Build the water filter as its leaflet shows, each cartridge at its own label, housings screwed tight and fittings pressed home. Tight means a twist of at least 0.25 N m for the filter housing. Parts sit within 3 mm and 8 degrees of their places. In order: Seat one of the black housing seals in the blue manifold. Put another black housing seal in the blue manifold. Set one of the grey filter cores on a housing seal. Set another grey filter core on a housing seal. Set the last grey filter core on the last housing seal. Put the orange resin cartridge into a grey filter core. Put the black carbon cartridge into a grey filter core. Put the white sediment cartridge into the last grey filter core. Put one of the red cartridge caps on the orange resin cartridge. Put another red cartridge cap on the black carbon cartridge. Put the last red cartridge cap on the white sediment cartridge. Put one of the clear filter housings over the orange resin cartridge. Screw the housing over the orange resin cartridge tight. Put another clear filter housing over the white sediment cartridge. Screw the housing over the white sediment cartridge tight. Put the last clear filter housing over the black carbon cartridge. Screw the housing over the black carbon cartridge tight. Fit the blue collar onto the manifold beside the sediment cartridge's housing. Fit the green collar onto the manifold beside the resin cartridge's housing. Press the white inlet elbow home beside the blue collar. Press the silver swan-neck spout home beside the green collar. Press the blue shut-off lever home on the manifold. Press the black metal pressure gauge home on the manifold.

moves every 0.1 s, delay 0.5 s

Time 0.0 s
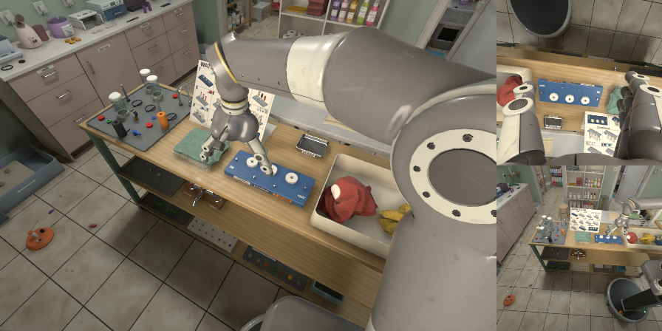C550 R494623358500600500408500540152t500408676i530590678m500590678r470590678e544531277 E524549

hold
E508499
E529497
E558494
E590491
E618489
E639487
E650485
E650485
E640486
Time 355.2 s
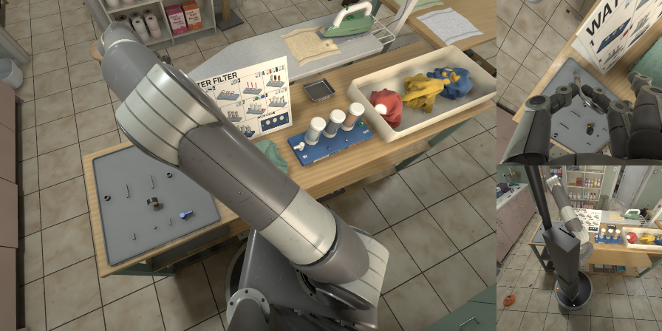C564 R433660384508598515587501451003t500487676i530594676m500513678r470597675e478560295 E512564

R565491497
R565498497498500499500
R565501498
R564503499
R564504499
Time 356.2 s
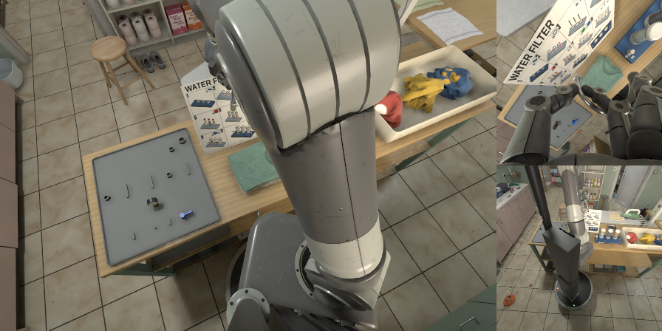C564 R493635382508599514587500451003t500487676i530594676m500513678r470595676e512530284 E512564

R564504508
R564504509499500499500
R563504510
R562504512
R563504513500500499500
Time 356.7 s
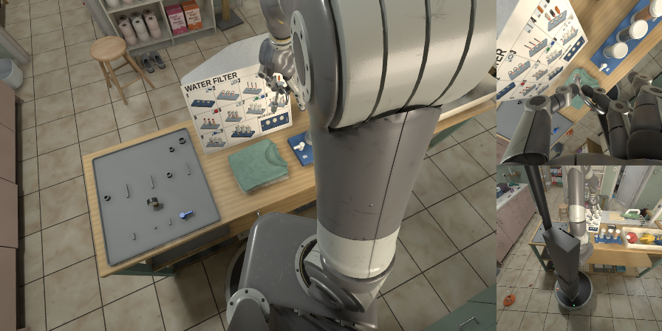C564 R529638383509599512587498451003t500487676i530594676m500513678r470595676e524527285 E512564

R563503514
R562504515
R562506515500500499500
R562508515
R561511515
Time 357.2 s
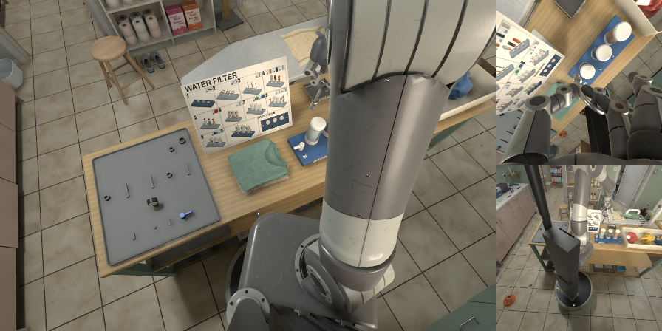C564 R564640388509599511587497451003t500487676i530594676m500513678r470595676e531529295 E512564

R559517515
R556524514500500500500
R547533512
R533542509
R517549505
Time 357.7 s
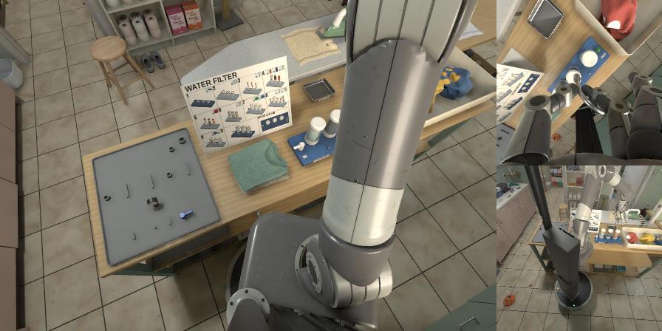C564 R598643397510599510588496452003t500487676i530594676m500513678r470595676e543538312 E512564

R505552502
R499545500
R498530499
R498515500
R499506500
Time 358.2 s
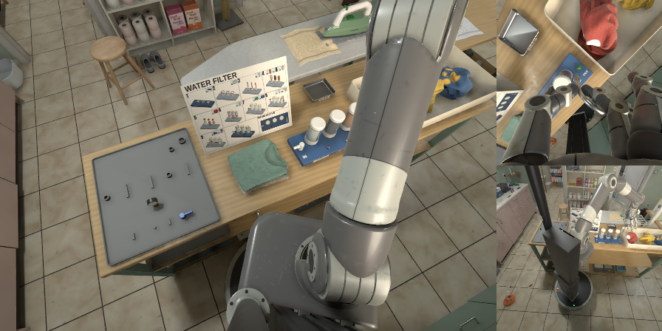C564 R624657403509599509588496452003t500487676i530594676m500513678r470595676e559554328 E512564

R499503500500500499500
hold
hold
hold
hold
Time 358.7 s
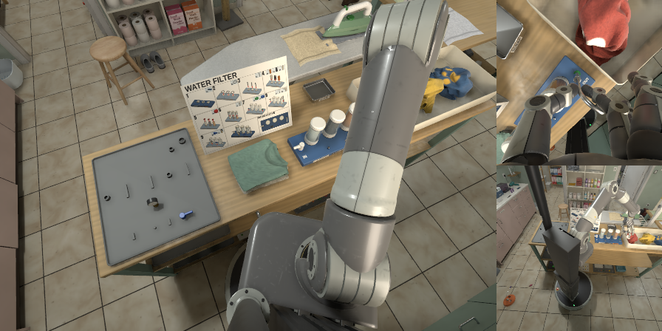C564 R627679404509599509588496452003t500487676i530594676m500513678r470595676e562563334 E512564

hold
hold
hold
R500500500
hold
hold
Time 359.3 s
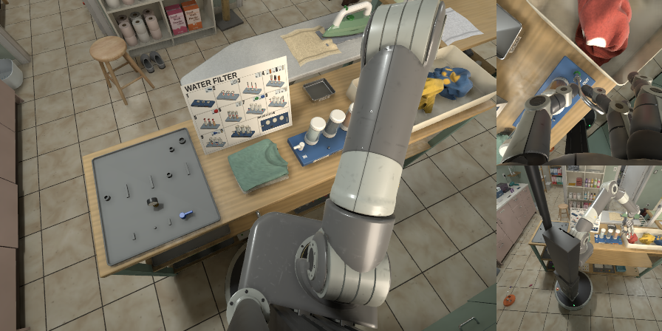C564 R627680404510599509588496452003t500487676i530594676m500513678r470595676e562563334 E512564

R499503501499500499500
R499506501499500498500
R499508501499500498500
R500508500
R500508500
R500508500
R500505500
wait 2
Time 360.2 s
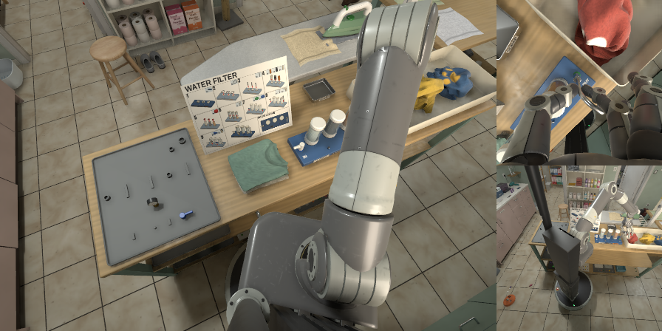C564 R627682404512599508587493452003t500487676i530594676m500513678r470595676e561565335 E512564

hold
R500503500t500516492i500501500m500473486
R500505500t500521489m500466480
R500507500t500522489m500465480
R500508500m500464479r500500501
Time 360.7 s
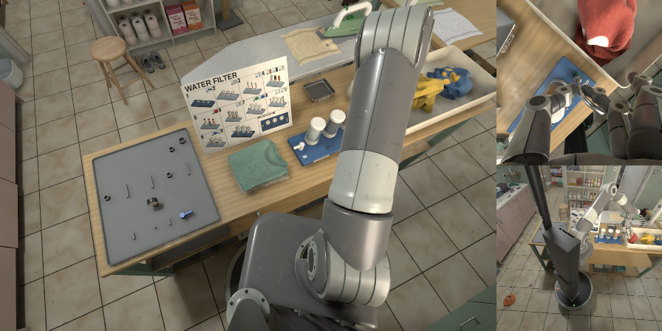C564 R627686404512599508587493452003t500487676i530594676m500513678r470595676e561566336 E512564

Rm500465480
Ri500499500r500499501
hold
hold
R500502500
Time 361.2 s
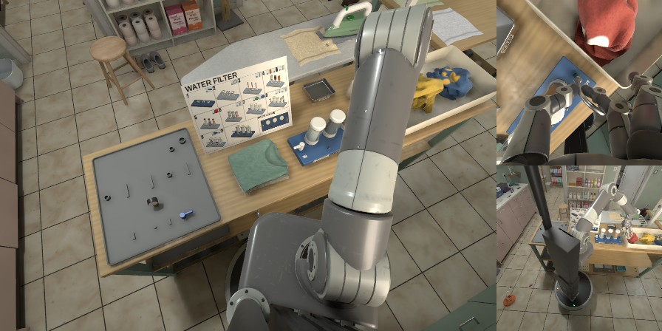C564 R627686405513599508587493452002t500488675i530595676m500513678r470595676e561567337 E512564

R500498500
R500498500500500500500
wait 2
R500499500t500511495m500481491
Rt500501500m500499500
R500500500t500498500m500501500
R500500500t500497500m500502500
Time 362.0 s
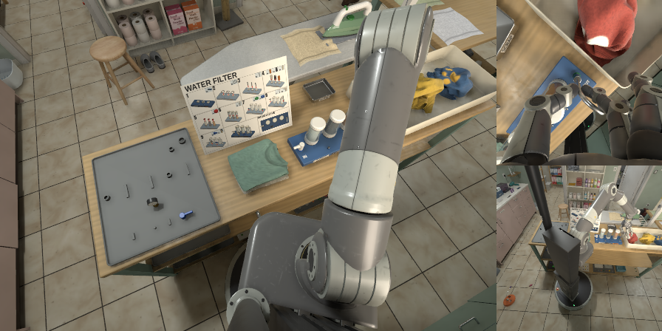C564 R627686404513599508587493452002t500488676i530594676m500513678r470595677e561566336 E512564

Rt500496499m500503499
Rt500493500i500509496m500505500r500509496
Ri500517491m500505500r500517491
Ri500517491m500502500r500521487
Ri500516489r500518487
Ri500515489r500512490
Ri500512491r500509493
R503499504
R506498508i500502498r500503497
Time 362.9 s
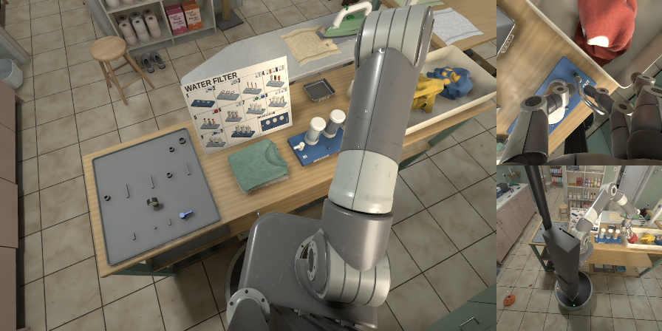C564 R627686404513599508587493452015t500480676i530602673m500519678r470603673e561566336 E512564

R507498510i500502498
R507497508r500501499
R505491505r500503497
R501483501500499500500t500496500m500504500r500503497
R494475497500497500500t500487500m500512500r500504496
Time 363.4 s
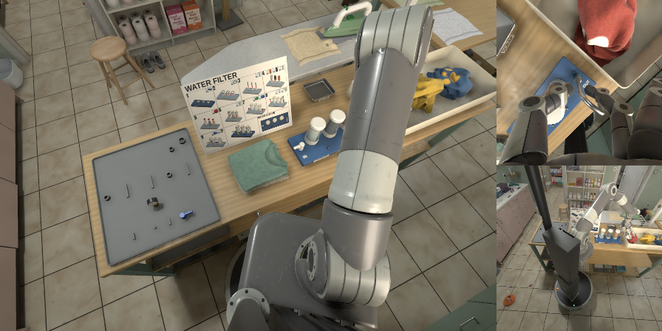C564 R628686405513599508587493452018t500479676i530623658m500520678r470624658e561567337 E512564

R487470493500493500500t500479500i500503497m500520500r500503497
R474472485499484501500r500503497
R461479478498475501500
R452488473498470501500
R447495470497468501500r500503497
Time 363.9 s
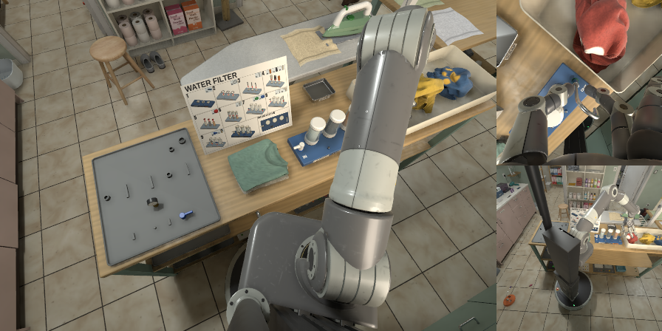C564 R630681408513599508588493452019t500478676i530622659m500520678r470621661e563568337 E512564

R446501470497467501500r500506494
R446505470497466501500
R446507470497467501500r500507494
R447508470497467500500
R447510470496467500500r500503497
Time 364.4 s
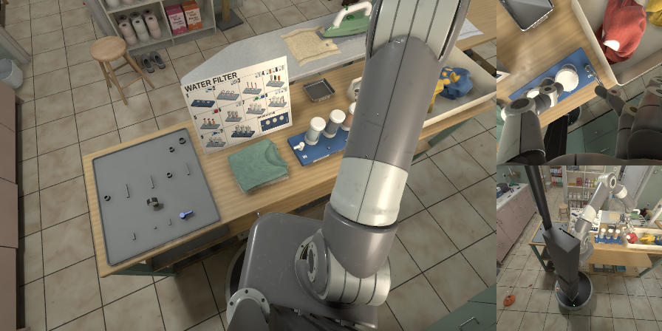C564 R614669399509599511599493486059t500458676i530622659m500540678r470619662e557549324 E512564

R447510470496468500500r500503497
R447510471497468500500
R447511471498467499500r500505496
R447511470498467499500
R446510470498468499500r500503497
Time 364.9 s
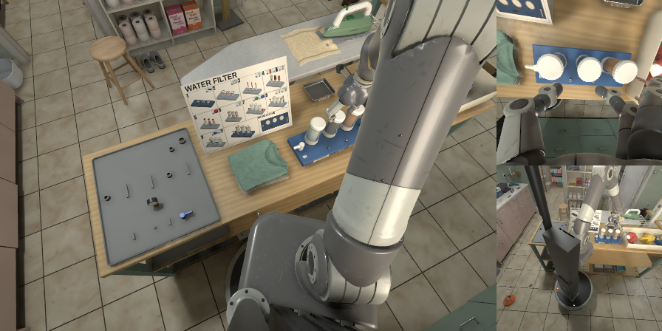C564 R583671382502599510587493549060t500457676i530622659m500540678r470622659e551536309 E512564

R447510471498468499500
R447511470498468498500
R447511470499468498500
R446510470499467498500
R447510470499467498500
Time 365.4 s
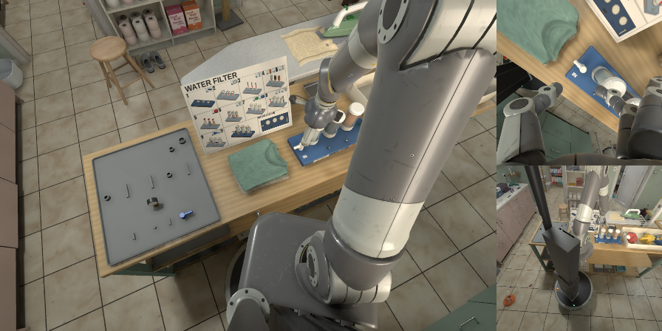C564 R554677366499600506540495592060t500457676i530622659m500540678r470624658e545531301 E512564

R447511470500467499500
R447511470500468499500
R447511470500468498500
R446510470501467499500
R447511470501467499500
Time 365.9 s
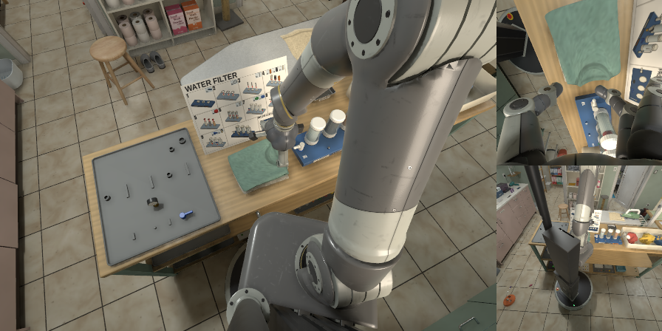C564 R524683349501600504478497597060t500457676i530622659m500540678r470625657e536530297 E512564

R447511470501468499500
R447512470502468499500
R447513470502468500500
R448513470502468500500
R449515470502468500500
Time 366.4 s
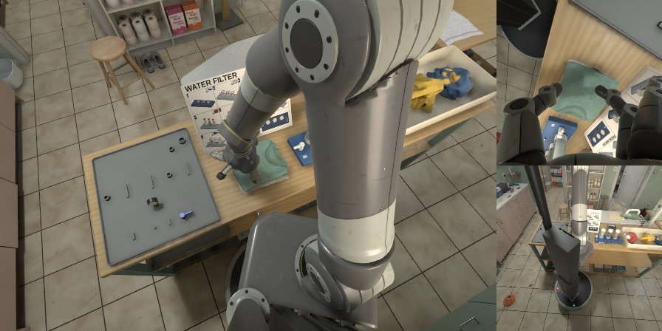C564 R495689333502600505424498564060t500457676i530622659m500540678r470625656e522532295 E512564

R450517471502469500500
R456518475501472500500
R465518480501478501500
R480516488501487501500
R492513495501494501500
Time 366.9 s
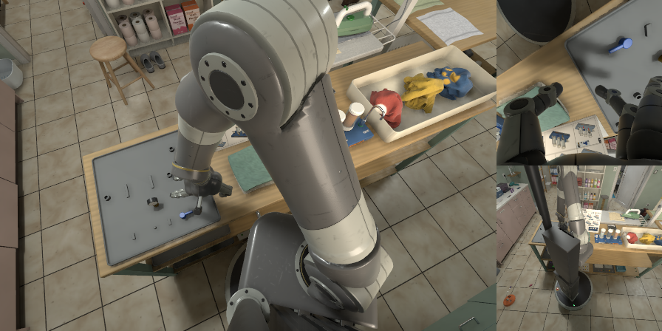C564 R465696316500600509400499507060t500457676i530622659m500540678r470625656e503538292 E512564

R497508499
hold
R500500500
hold
hold
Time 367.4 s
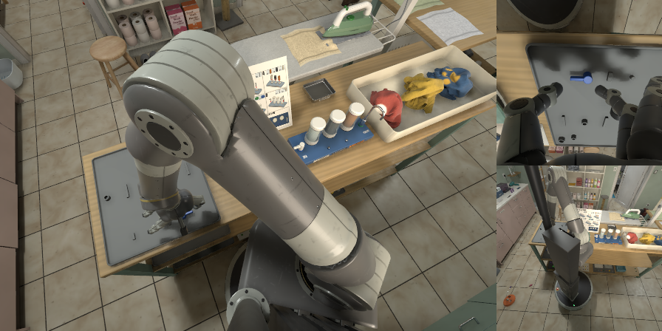C564 R444706304496599511408501462060t500457676i530622659m500540678r470625656e487547289 E512564

hold
hold
hold
hold
R501500500
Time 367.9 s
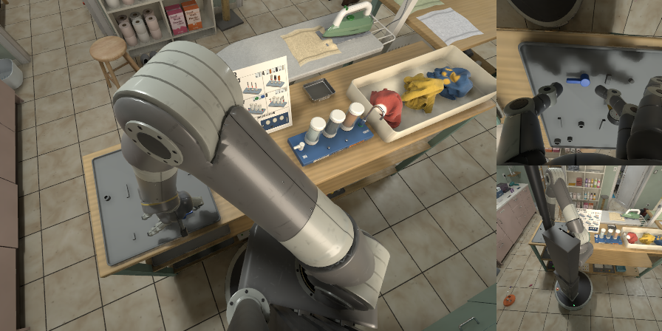C564 R443708303495599511408500460060t500457676i530622659m500540678r470625656e485549288 E512564

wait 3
R501504499500499500500
R501508499
R501512499
R500513500499500500500t500505500i500503498m500496500
R501511500m500495500
R501508500500500500500t500505500m500495500
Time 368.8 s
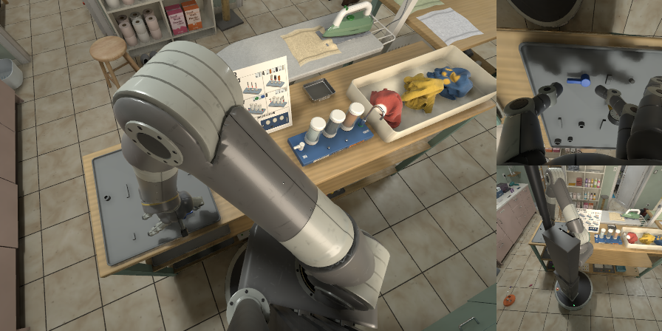C564 R443708303495599511408500460060t500457676i530622659m500540678r470625656e485549288 E512564

R500504500t500506500m500495500
Rt500502500m500499500
Rt500505499i500498502m500494499r500497502
Rt500508498i500493506m500487497r500493506
R500499500t500512497m500481495r500493506
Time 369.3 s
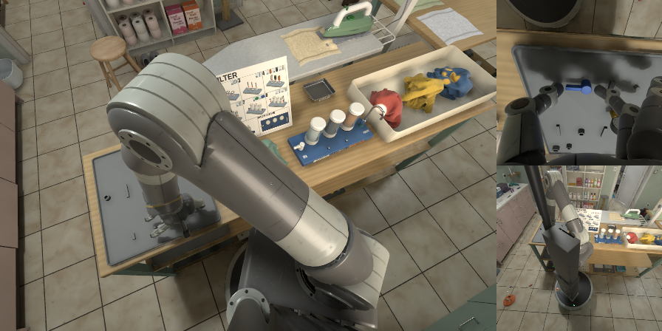C564 R444714303495599510409500460055t500460676i530623658m500538678r470625656e481553289 E512564

R500493500i500492506r500492506
R501483500t500513497i500492506r500492506
R501470500t500512497i500492506r500492506
R501459500i500492505m500484496r500492505
R502448501t500511497i500492505m500485496r500492505
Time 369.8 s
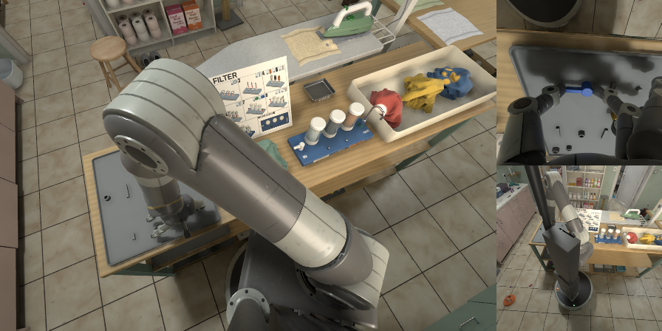C564 R443715303495599511409500459047t500463676i530624658m500534678r470623658e480554288 E512564

R505441502i500492505r500492505
R508438504t500510498i500492505r500492505e549467488
R511438505i500492504r500492504
R514438506
R517439508i500496502r500495502
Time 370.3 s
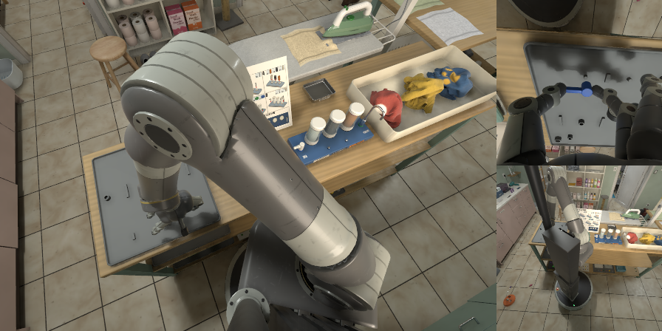C564 R444703303495599511409500459045t500465676i530610668m500533678r470610668e489545289 E512564

R520441510i500496501r500496502
R524443512
R529446515
R533449517
R538453519
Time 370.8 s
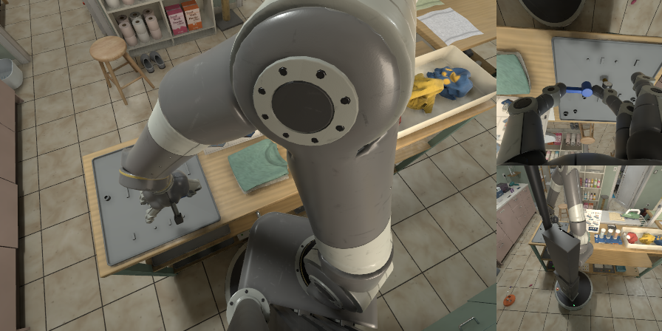C564 R449669306495599511409500459045t500465676i530598675m500533678r470598675e517527280 E512564

R542457520
R546463522m500486497
R549467525
R551473526
R554477527t500509498m500485496
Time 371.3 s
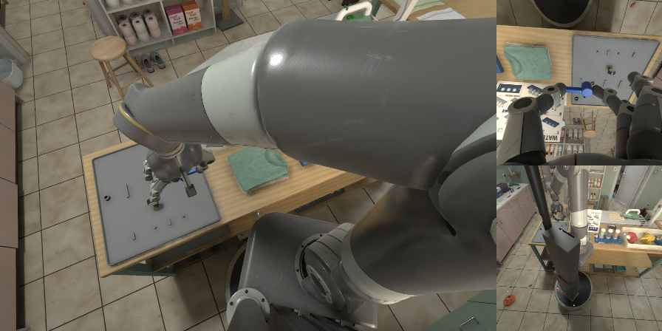C564 R463638313494599511409499459045t500465676i530594676m500533678r470594676e538520259 E512564

R556482527
R557486528m500486496
R558490528
R558494529
R558498529
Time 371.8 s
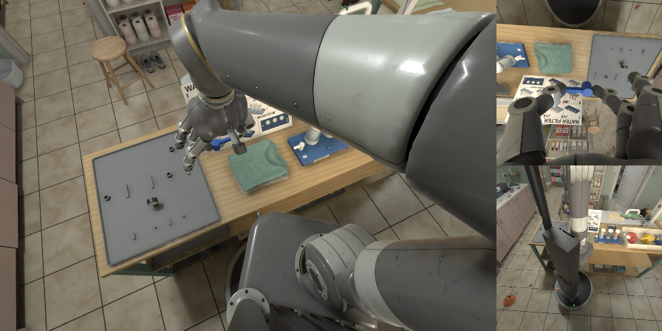C564 R488619325494599511409499459045t500465676i530594676m500533678r470594677e548520242 E512564

R558500529
R558502528
R558505528
R558508528
R558511528
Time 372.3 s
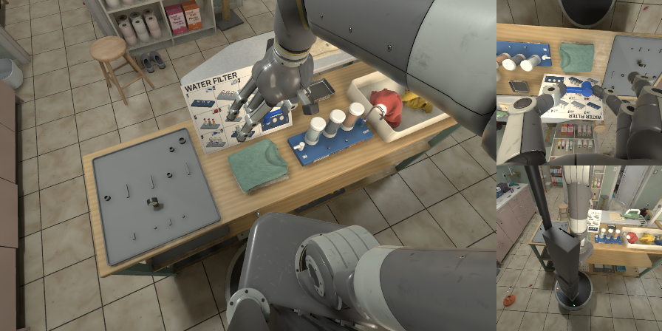C564 R519612339494599510409499459045t500465676i530594676m500533678r470594677e550520240 E512564

R557515527
R555519526501499499500
R554524526
R552528525
R549534523
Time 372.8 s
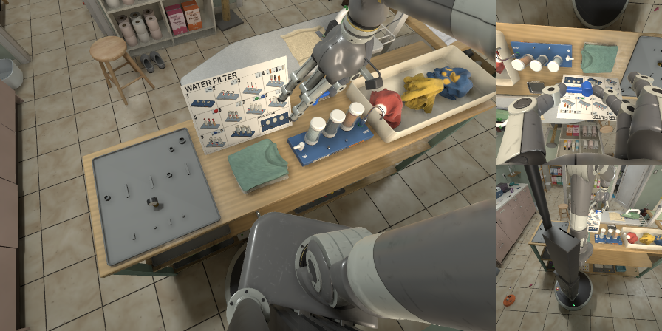C564 R551613355494599510409499459045t500465676i530594676m500533678r470594677e548519253 E512564

R545539522
R541544519e510518547
R536549517
R530554515
R526557513
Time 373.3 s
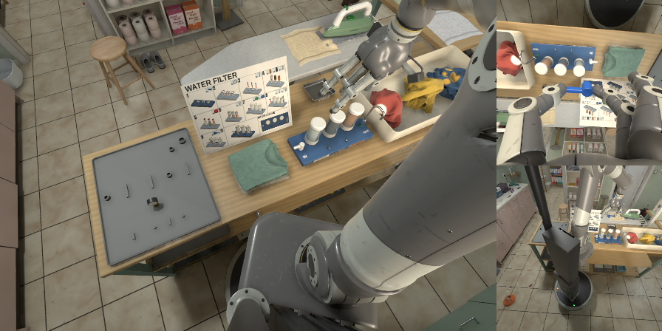C564 R581625369494599510409499458045t500465676i530594676m500533678r470594677e549522276 E512564

R521559510e522524532
R515561507501500499500e528524526
R511563504e536525520
R507563503e540526515
R503559502e539527512
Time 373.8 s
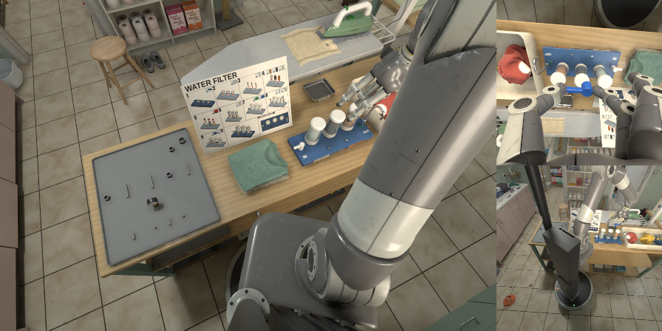C564 R602650379494599510409499458045t500465676i530594676m500533678r470594677e557532302 E512564

R500553501e535526510
R499538501e526520506
R499522501e517512502
R499510500e511506499
R499505500e507503498
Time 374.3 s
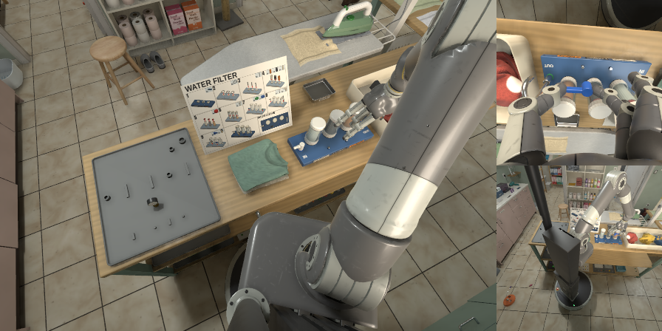C564 R610680383495599509409499458045t500465676i530594676m500533678r470594677e574547317 E512564

R499502500e503501498
Re501500499
hold
hold
hold
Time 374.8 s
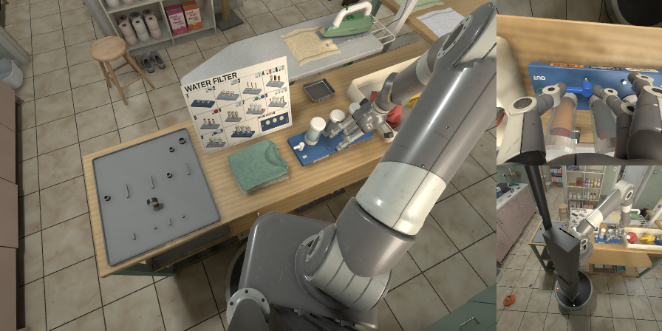C564 R610702383495599510409500458045t500465676i530594676m500533678r470594677e586557320 E512564

R500503500500501500500
R501506500
R501507500
R500507500
R500508500
R500509500
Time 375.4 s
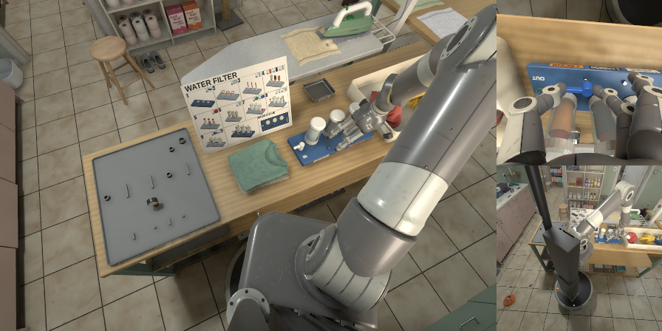C564 R610702383495599510409500458045t500465676i530594676m500533678r470594677e587557319 E512564

R500508500
R500506500
hold
hold
hold
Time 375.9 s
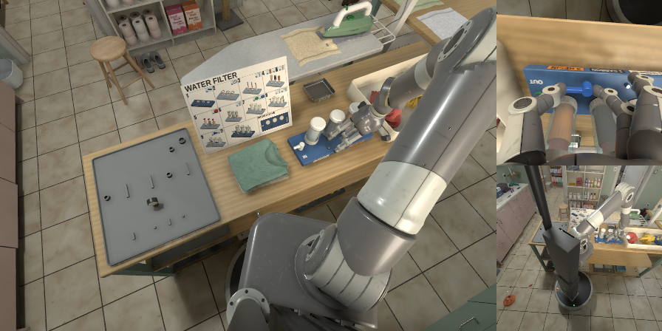C564 R610706383495599510409500459045t500465676i530594676m500533678r470594677e588559321 E512564

R500501500m500485496
hold
R499501500
hold
hold
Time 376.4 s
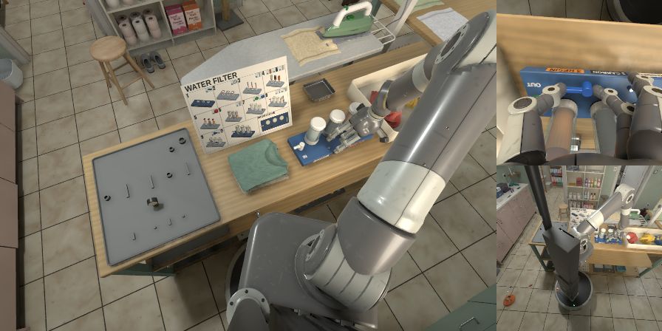C564 R611709383495599510409500459045t500465676i530594676m500533678r470594677e589561322 E512564

hold
R500504500
R500507500
R500508500
R500509500t500511497m500483496
Rt500512497m500482496
Rt500513497m500481496
Rm500480495
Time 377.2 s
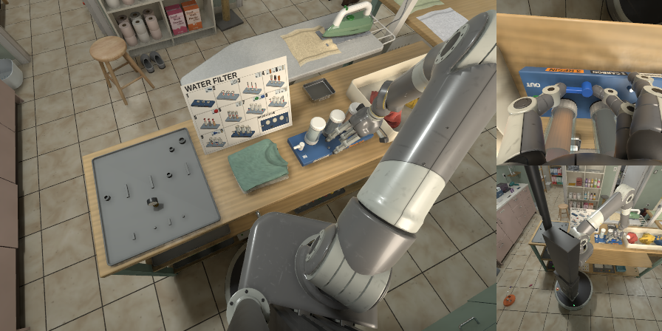C564 R610709383495599511409500459045t500465676i530594676m500533677r470594677e589561322 E512564

hold
hold
R499502500
R499499500
R499498501
R499499501
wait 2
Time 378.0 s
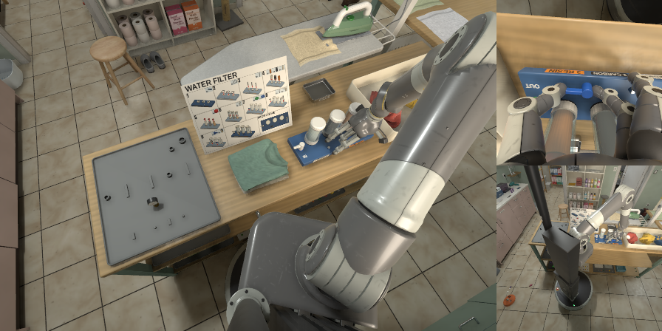C564 R611710384496599511409501459044t500465675i530594676m500533677r470594677e589562323 E512564

R500500501t500507499m500490498
R499501501t500500499m500499500
Rt500498500m500501500
Rt500497500m500503500
Rt500497500m500504500
R500500500t500497500i500502499r500502499
Ri500504498r500504498
Ri500512494r500512494
Ri500515492m500501500r500519489
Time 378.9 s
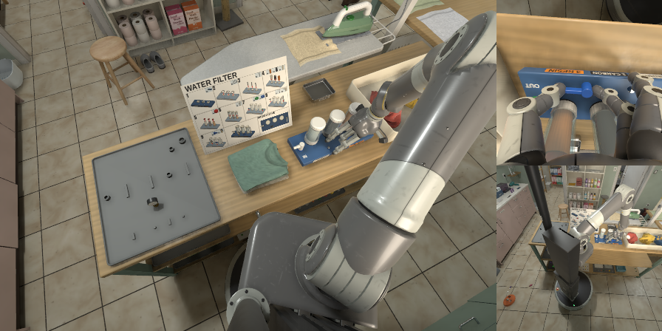C564 R610710383495599510409500459047t500463676i530594676m500533677r470594677e589562322 E512564

Ri500520488r500519488
R501499500i500514491r500516489
Ri500511492r500512491
Ri500508494
Ri500507495r500504496
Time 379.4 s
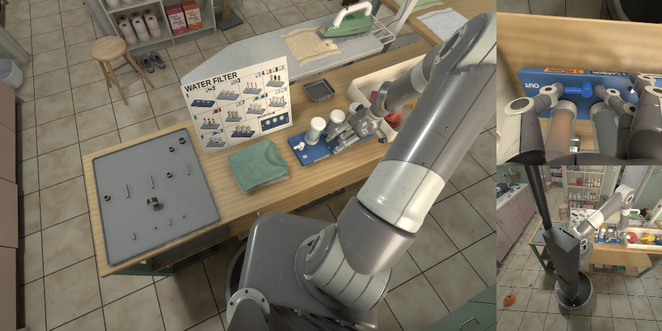C564 R610710383495599510409500459054t500460676i530599674m500537677r470599674e589562322 E512564

hold
Rm500501500
R500496500
R500488500
R500475499
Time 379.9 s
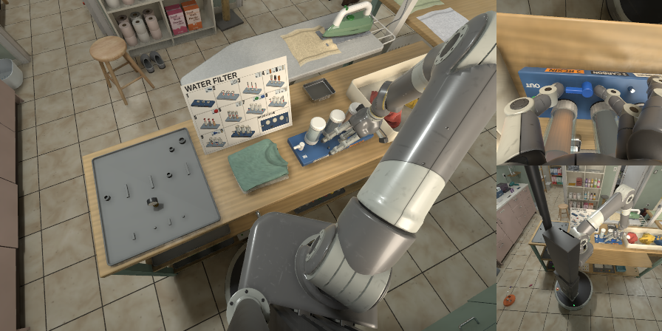C564 R610710383495599510409500459055t500460676i530619661m500538677r470622660e589562322 E512564

R499460499
R500450500
R499446500
R493451498t500501500m500498500e481474481
R482461494t500507499i500499501m500489498r500497503
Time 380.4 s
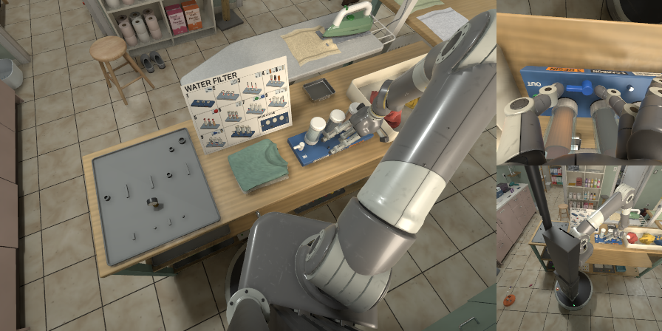C564 R610707383496599511409500459056t500460676i530624658m500539677r470624657e589560321 E512564

R467472490t500502500i500501499m500498500r500500501
R453482484t500509499i500499501m500489498r500496504
R445491481499499500500t500499501i500502498m500503502r500501499
R442498480t500499501
R442503480
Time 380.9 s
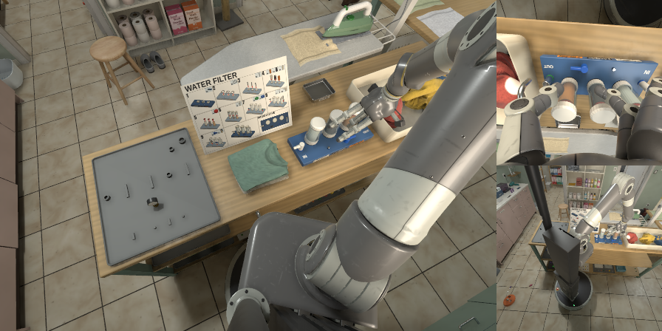C564 R609682383496599511409501459056t500460676i530623658m500539677r470624657e581545310 E512564

R442506480499499501500
R443508480i500503497m500501500r500501499
R443508480499499500500
R442509480
R442509480
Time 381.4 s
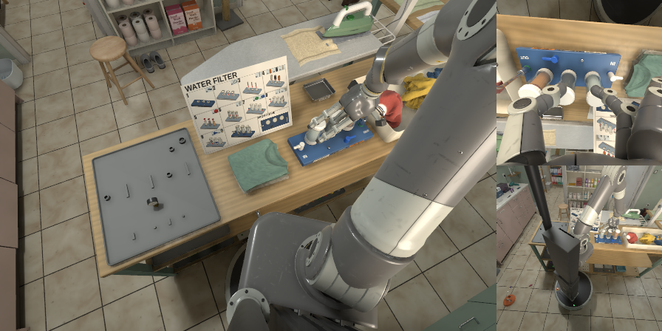C564 R587673375496599511409501458044t500465675i530623659m500532677r470622659e567533301 E512564

R443509479499499501500e473497498
R443508479e472498499
R442508480e474500499
R443508480500499500500
R443509479
